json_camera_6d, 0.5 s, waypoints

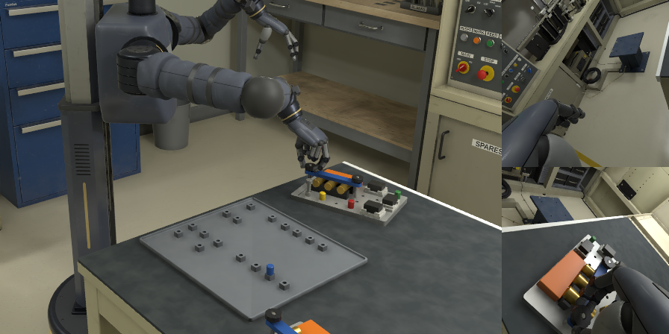R 161 -6 1823, -4 91 41, 92 19 -33, 21, tips 13 27 124, 24 63 125, 6 63 125, -10 41 57, -22 41 52. L 76 -347 2133, -3 91 41, -100 -2 -4, 96, tips 15 12 123, 21 -106 124, 4 -106 125, -12 -107 122, -28 -104 102. Base. Camera 802, 3 -91 -41
{"right": {"position": [0.161, -0.006, 1.823], "rotation": [0.383, -0.365, 0.849, 0.923, 0.192, -0.334], "gripper": 0.021, "thumb": [0.013, 0.027, 0.124], "index": [0.024, 0.063, 0.125], "middle": [0.006, 0.063, 0.125], "ring": [-0.010, 0.041, 0.057], "little": [-0.022, 0.041, 0.052]}, "left": {"position": [0.076, -0.347, 2.133], "rotation": [0.027, 0.406, -0.913, -0.999, -0.018, -0.037], "gripper": 0.096, "thumb": [0.015, 0.012, 0.123], "index": [0.021, -0.106, 0.124], "middle": [0.004, -0.106, 0.125], "ring": [-0.012, -0.107, 0.122], "little": [-0.028, -0.104, 0.102]}, "base": [0.000, 0.000, 0.000]}

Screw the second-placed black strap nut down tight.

{"right": {"position": [0.161, -0.006, 1.822], "rotation": [0.603, -0.299, 0.740, 0.797, 0.273, -0.539], "gripper": 0.006, "thumb": [0.018, 0.051, 0.116], "index": [0.022, 0.052, 0.121], "middle": [0.006, 0.052, 0.120], "ring": [-0.010, 0.043, 0.056], "little": [-0.021, 0.042, 0.051]}, "left": {"position": [0.076, -0.346, 2.133], "rotation": [0.026, 0.406, -0.914, -0.999, -0.018, -0.037], "gripper": 0.096, "thumb": [0.015, 0.012, 0.123], "index": [0.021, -0.106, 0.124], "middle": [0.004, -0.106, 0.125], "ring": [-0.012, -0.107, 0.122], "little": [-0.028, -0.104, 0.102]}, "base": [0.000, 0.000, 0.000]}
